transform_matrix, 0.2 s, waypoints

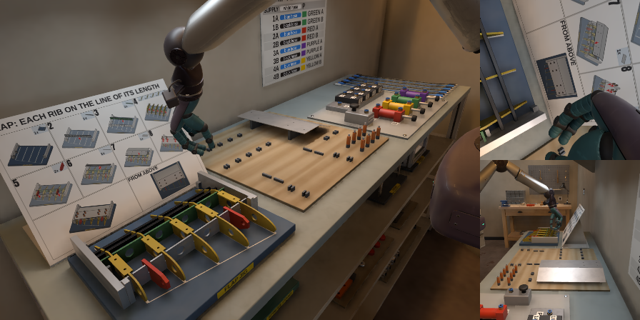R 621 166 137, -27 -46 -84, 82 35 -45, 15, tips 15 32 124, 24 62 125, 6 62 126, -10 40 66, -21 39 60. Base. Camera 76 590 444, 63 -62 -46, -72 -69 -7
matrix: -0.509 0.818 -0.267 0.621 0.812 0.354 -0.464 0.166 -0.285 -0.453 -0.845 0.137; gripper: 0.015; thumb: 0.015 0.032 0.124; index: 0.024 0.062 0.125; middle: 0.006 0.062 0.126; ring: -0.010 0.040 0.066; little: -0.021 0.039 0.060
base: 0.000 0.000 0.000

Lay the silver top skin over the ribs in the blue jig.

matrix: -0.736 0.620 -0.273 0.650 0.611 0.434 -0.662 0.084 -0.292 -0.654 -0.698 0.128; gripper: 0.016; thumb: 0.015 0.031 0.124; middle: 0.006 0.063 0.126
